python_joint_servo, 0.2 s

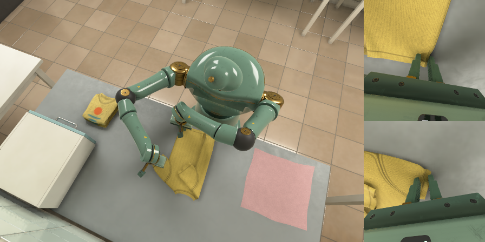R joints 131 34 -101 90 -110 107 -164, 623 -176 14, 0 1 -100, 7 -100 -1, 20. L joints 139 -11 -96 97 142 -92 136, 396 -128 15, -1 1 -100, 8 -100 -1, 17. Torso joints 79. Base. Camera 760 42 1060, -35 -17 -92, -39 92 -2
right.servo_j([2.284, 0.601, -1.765, 1.572, -1.923, 1.865, -2.861])
right.gripper.move(0.020)
left.servo_j([2.434, -0.195, -1.674, 1.690, 2.474, -1.611, 2.372])
left.gripper.move(0.017)
torso.move(0.079)
base.move(0.000, 0.000, 0.000)

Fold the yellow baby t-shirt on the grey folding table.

right.servo_j([2.279, 0.596, -1.764, 1.574, -1.923, 1.860, -2.851])
right.gripper.move(0.016)
left.servo_j([2.434, -0.189, -1.675, 1.696, 2.473, -1.610, 2.371])
left.gripper.move(0.014)
